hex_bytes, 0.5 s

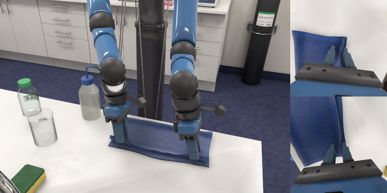R -76 571 685, 9 98 -17, -31 -14 -94, 24. L 150 570 611, 21 97 -14, -32 -7 -95, 25. Camera 600, 0 52 85, 100 0 0

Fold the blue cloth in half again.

8166B159A7907A073296086C8426E582C7D070DA04
